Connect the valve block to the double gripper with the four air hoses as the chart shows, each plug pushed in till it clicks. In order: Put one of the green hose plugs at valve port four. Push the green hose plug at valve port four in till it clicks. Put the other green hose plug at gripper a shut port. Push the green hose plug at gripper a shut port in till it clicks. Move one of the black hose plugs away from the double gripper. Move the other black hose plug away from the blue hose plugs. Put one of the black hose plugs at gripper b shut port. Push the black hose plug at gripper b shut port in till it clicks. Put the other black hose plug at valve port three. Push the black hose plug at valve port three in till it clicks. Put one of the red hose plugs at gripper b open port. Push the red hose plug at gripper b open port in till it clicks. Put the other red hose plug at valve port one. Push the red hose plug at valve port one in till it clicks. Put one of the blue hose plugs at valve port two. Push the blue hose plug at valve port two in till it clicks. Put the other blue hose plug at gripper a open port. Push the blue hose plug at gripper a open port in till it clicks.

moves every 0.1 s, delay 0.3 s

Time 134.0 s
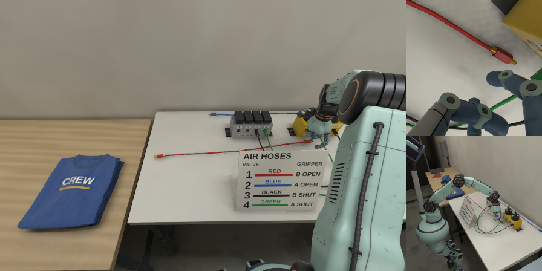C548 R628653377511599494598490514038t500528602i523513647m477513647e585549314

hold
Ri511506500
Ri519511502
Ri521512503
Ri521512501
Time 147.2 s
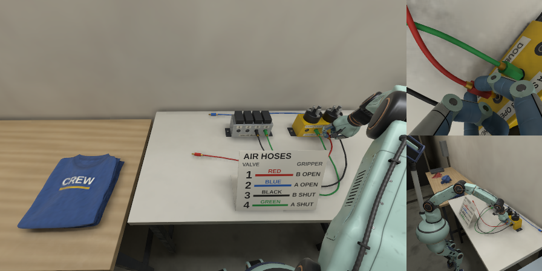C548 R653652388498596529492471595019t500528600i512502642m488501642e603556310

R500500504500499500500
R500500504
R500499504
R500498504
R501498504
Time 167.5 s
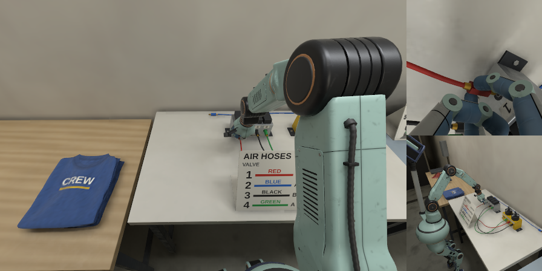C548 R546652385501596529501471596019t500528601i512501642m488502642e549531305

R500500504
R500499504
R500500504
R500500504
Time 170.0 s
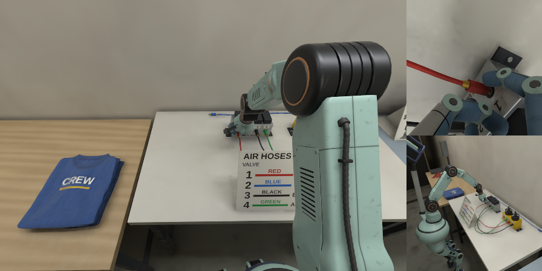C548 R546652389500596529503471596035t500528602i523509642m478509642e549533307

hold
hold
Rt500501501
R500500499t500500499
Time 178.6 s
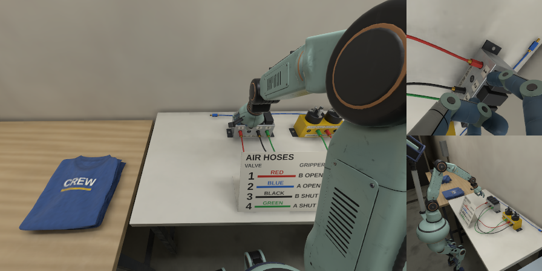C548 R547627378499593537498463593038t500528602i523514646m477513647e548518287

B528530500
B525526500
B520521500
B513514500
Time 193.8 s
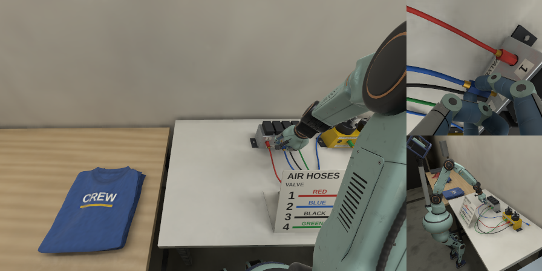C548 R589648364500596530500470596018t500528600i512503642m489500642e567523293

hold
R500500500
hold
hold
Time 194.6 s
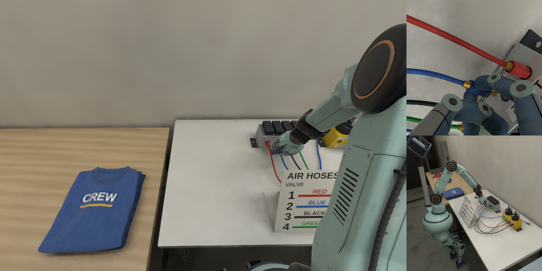C548 R589652365500596530500470596018t500528601i512503642m489500642e567525296

R498501508499499500500
R499500507
hold
hold
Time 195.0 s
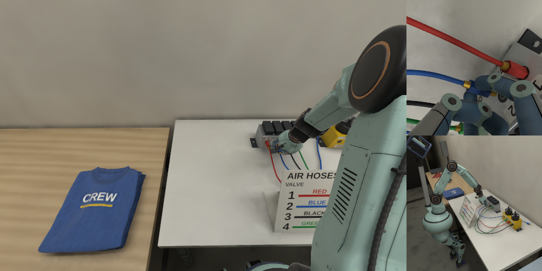C548 R588653367500596529499471596018t500528600i512503642m489500642e567526298

hold
hold
R500499502
R500499504501500500500
R500500504
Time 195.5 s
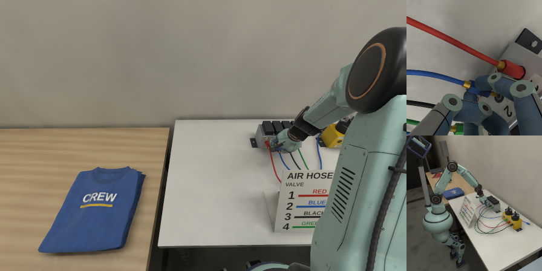C548 R588653368500596529499471596018t500528601i512503642m489500642e567526298

R500500504
R500498504
R500497504
R500497504
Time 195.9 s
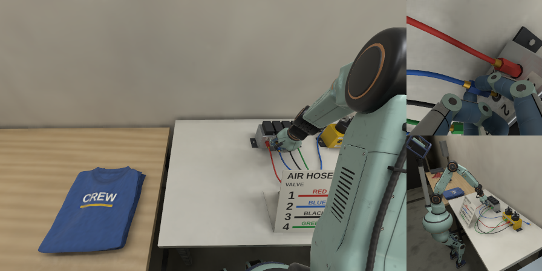C548 R588652369500596530499470596018t500528600i512503642m489500642e567527299

R500498504
R500499505
R500499505
R500499505
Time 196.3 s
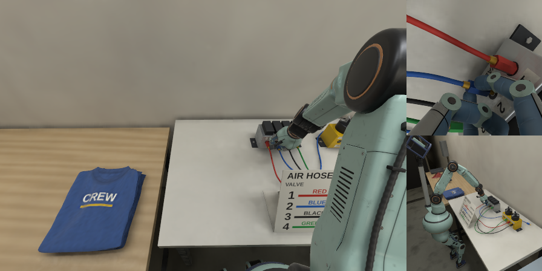C548 R588652371500596529499471596018t500528601i512501642m489499641e567527299

R500500506
hold
hold
R501499501
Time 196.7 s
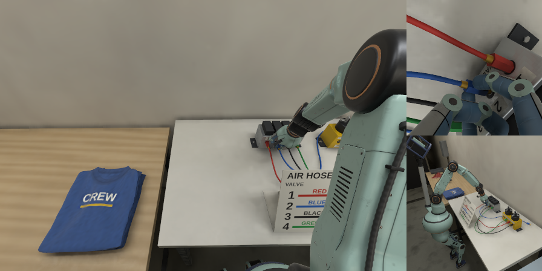C548 R588651372500596529499471596018t500528601i512499642m488497641e567527300

R501499499
hold
hold
hold
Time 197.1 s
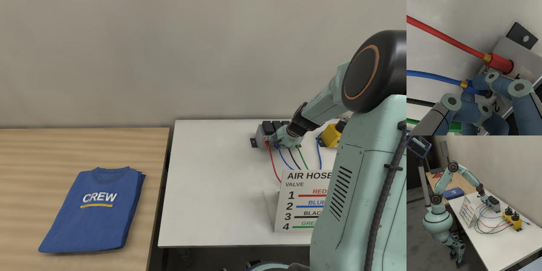C548 R588651372500596529499471596018t500528600i512499642m488498641e567527299

hold
Rt500500499i501503498m497504500
Ri508505499m492505499
Ri508505499
Rt500500501i508504498m492504498
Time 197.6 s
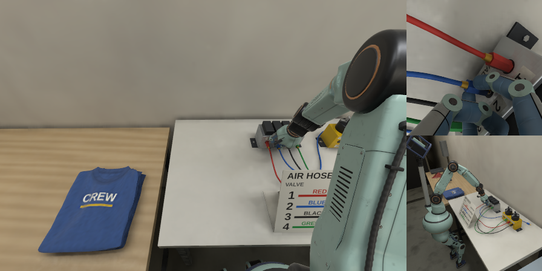C548 R588651372500596529499471596019t500528600i513500642m488499641e567527299

Ri507507502m492508503
Rt500500502i503506505m497507505
Rt500500502i497504504m502505504
Ri497502503m503502503
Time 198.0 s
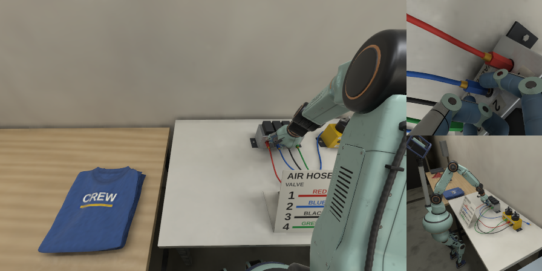C548 R588651372500596530499470596031t500528600i521506640m479505640e567527299

Ri498501502m502501502
hold
Rm500501501
Ri499500501
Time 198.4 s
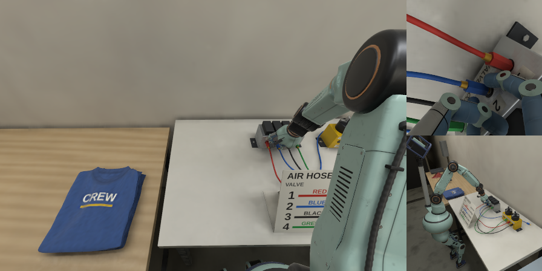C548 R588651372500596530499470596033t500528602i521511646m480511646e567527299

R500500499
R500501494502500501500
R500502489504499501500
R501502489504499500500
R501501491503499499500
R501501493503499500500
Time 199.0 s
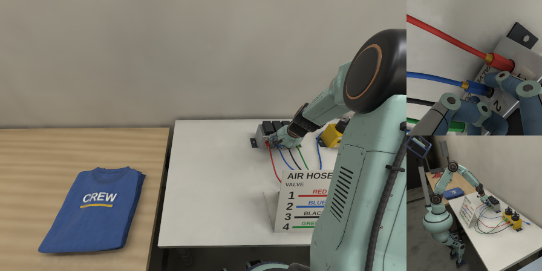C548 R588652370499595531499469595033t500528602i520511647m480511646e568526298

R501501493503499500500
R501501495
hold
hold
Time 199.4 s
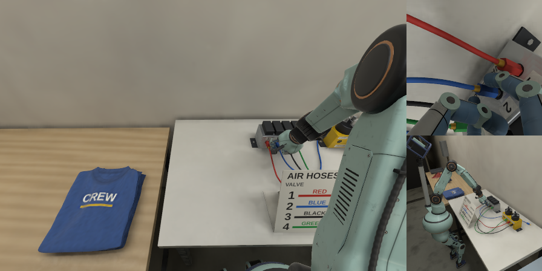C548 R588652367499593537498463593033t500528602i520511647m480511646e568525296

hold
Ri496497500m504498501
Ri491495496m509495496
Ri491495496m509495496
Ri491495496m509495496
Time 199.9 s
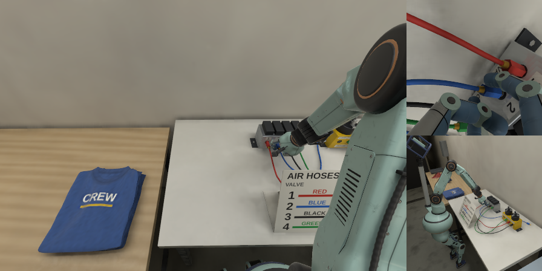C548 R588652366499593537497463593033t500528602i520511647m480511646e568525296

Ri491495495m509495495
Ri491495495m508495495
Ri491496495m508496495
Rt500500499i491496495m509496495
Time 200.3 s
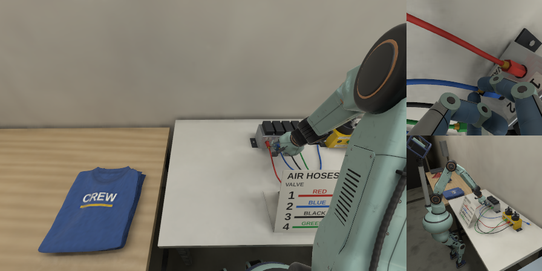C548 R588652366499593537497463593018t500528603i510506643m489506643e568525296

Ri491497495m509497495
Rt500499499
Rt500499499
Rt500499498
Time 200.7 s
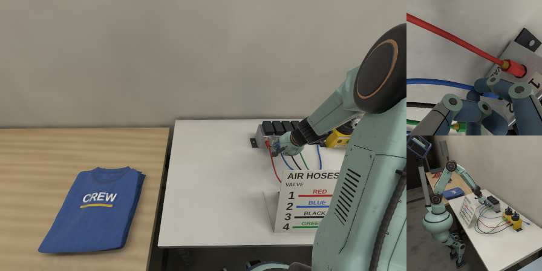C548 R588652366499593537497463593015t500528601i509504642m491504641e568525296

R500500500
R500500502
R499499505
R499499507
R499499508
R500499509
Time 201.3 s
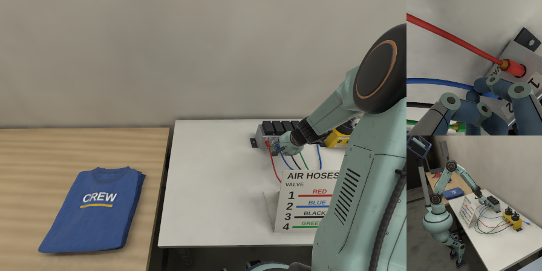C548 R588652367499593537497463593014t500527599i509502642m491501641e568525296

R501499509
R501500509t500500498m509504497
R500500509i492506499
R499499509i494507500m506505499
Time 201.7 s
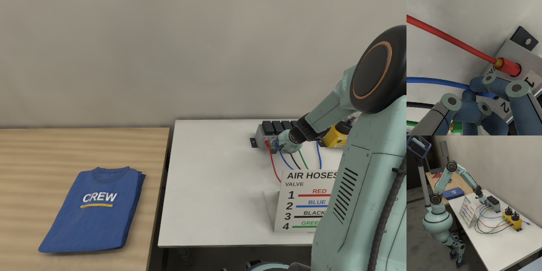C548 R588652369499593537497463593014t500527600i509496640m490497639e568526298

R499498510i495508500
R500498510t500500501i496509501m506507500
R501499509
R502500509
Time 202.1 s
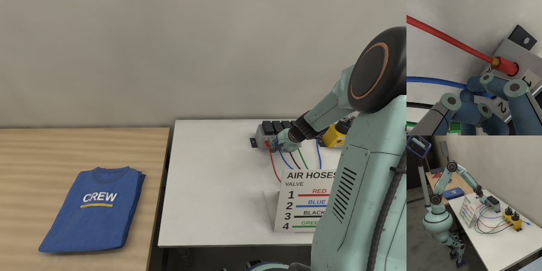C548 R588652371499593537497463593017t500527598i508493639m490494638e568526298

hold
hold
R500500507
R500501504
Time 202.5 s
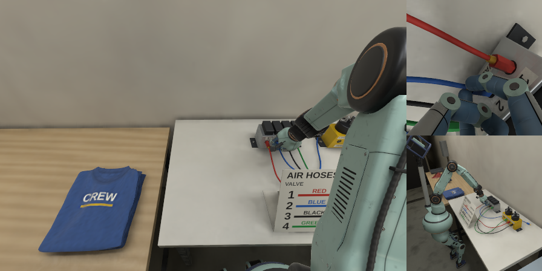C548 R588652372499593537497463593018t500527599i509492638m490492638e568526299

R500501499
R500501495
R501501494
R501500495i495503499m506502498
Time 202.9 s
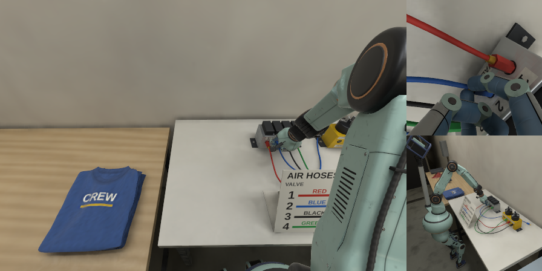C548 R588652370499593537497463593015t500527599i509496640m491497640e568526298

R500500496
Rt500501501
Rt500501502m505500498
Rt500501501i495500498
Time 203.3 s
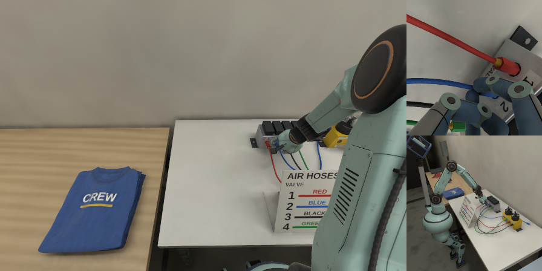C548 R588652368499593537497463593015t500527599i509503642m491503642e568525296

hold
Rt500499499i504502500m496502500
hold
Rt500499498i505501499m495502499
Rt500500499i504502499m496502499
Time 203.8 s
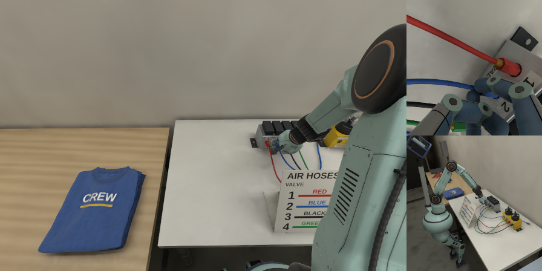C548 R588652368499593537497463593016t500528600i510504642m490504642e568525296

Ri505504501m494504502
Rt500500501i508506504m492506504
Rt500500502i507506504
Rt500501502i505504503m495504503
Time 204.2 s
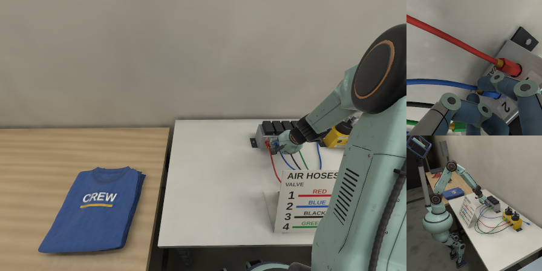C548 R588652368499593537497463593024t500527598i515507642m485507641e568525296

Rt500501502i503503502m497503502
Rt500501502
Rm499501501
Rt500500501
hold
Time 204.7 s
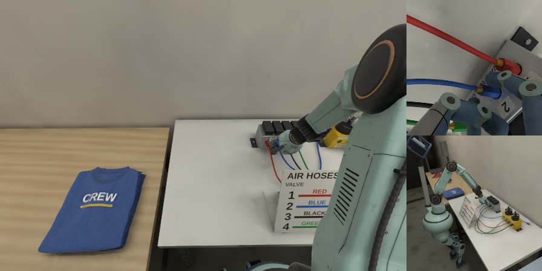C548 R588652368499593537497463593038t500528602i523513646m477513646e568525296

R500499500
R500493500
R500486499
R501478496
R500474491
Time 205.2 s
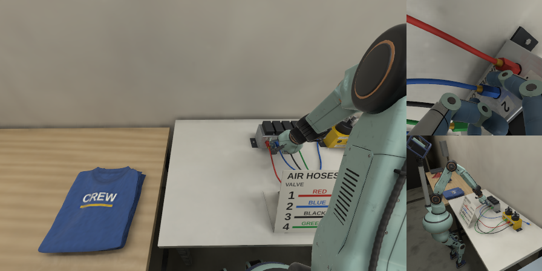C548 R588651368499593537497463593038t500528602i523513647m477513647e567525296

R500474484
R500477480
R500486487
hold
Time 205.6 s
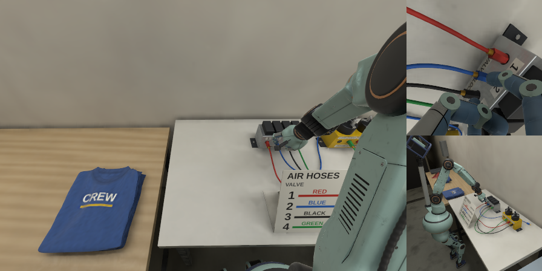C548 R588641364499593537497463593038t500528602i523513647m477513647e565519287

hold
hold
hold
B499498500
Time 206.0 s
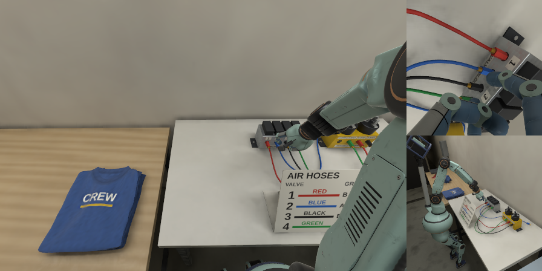C548 R588637361499593537497463593038t500528602i523513647m477513647e564516283

B499494500
B498489500
R502500500 B497485500
B496481500
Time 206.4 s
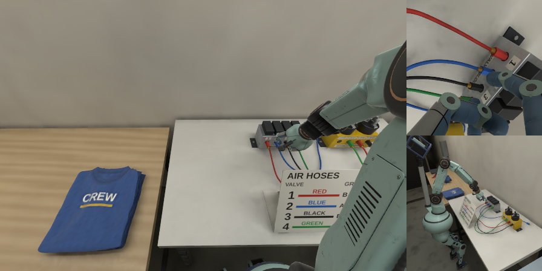C548 R588637361499593537497463593038t500528602i523513647m477513647e564516283

B495478500
B494474500
B494471500
B493469500
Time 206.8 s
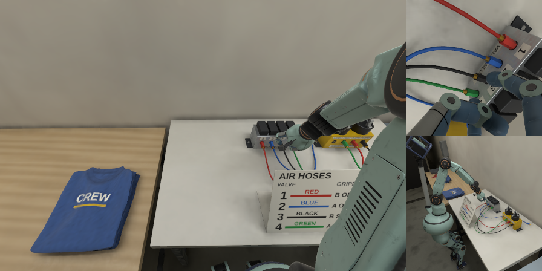C548 R588637361499593537497463593038t500528602i523513647m477513647e564516283

B493467500
B492465501
B492463501
B492462500
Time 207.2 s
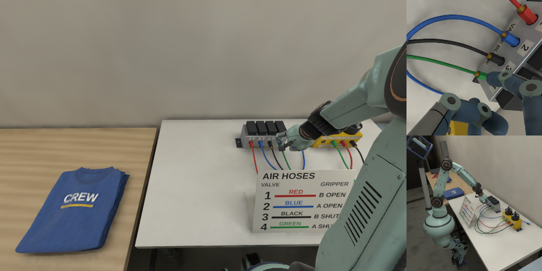C548 R588637361499593537497463593038t500528602i523513647m477513647e564516283

B492462500
B492463500
B492463500
B492464500
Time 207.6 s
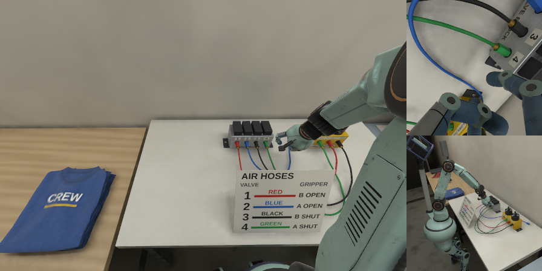C548 R588637361499593537497463593038t500528602i523513647m477513647e564516283

B492465500
B493467500
B494470500
B494473500
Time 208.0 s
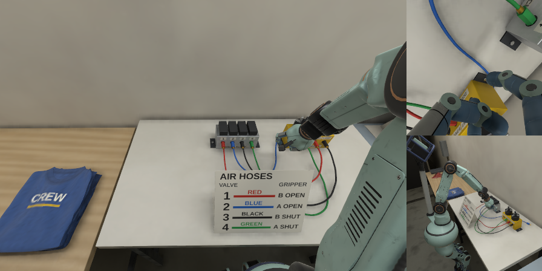C548 R588637361499593537497463593038t500528602i523513647m477513647e563517283

B495476500
B496480501
B496483501
B497488500
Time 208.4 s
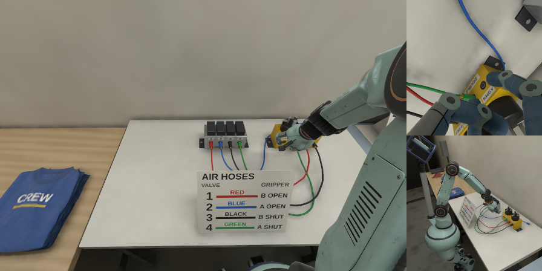C548 R588637361499593537497463593038t500528602i523513647m477513647e564517283

B498492500
hold
hold
hold
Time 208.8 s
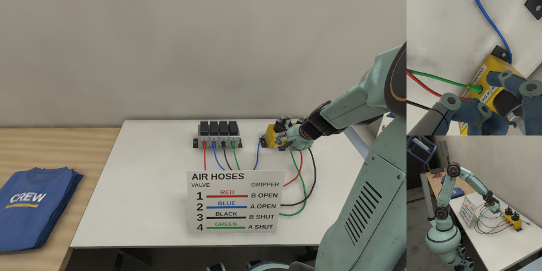C548 R588637361499593537497463593038t500528602i523513647m477513647e563517283

hold
hold
hold
hold
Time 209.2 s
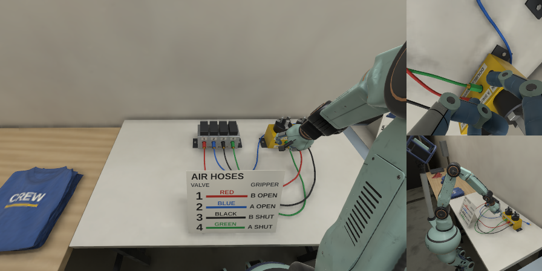C548 R588637361499593537497463593038t500528602i523513647m477513647e564516283

R505493502500501500500
R511486505500502500500
R518478508500506500500
R522473511500511500500
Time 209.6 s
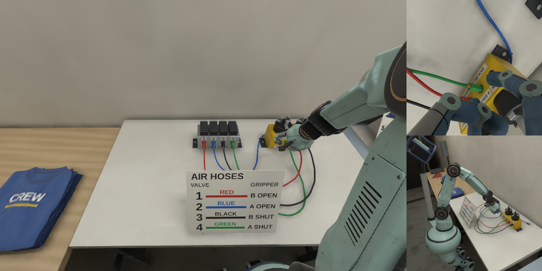C548 R589636361499593537498463593038t500528602i523513647m477513647e564516282

R526467513501514500500
R528465515501515500500
R530465521501516500500
R528470527501516500500
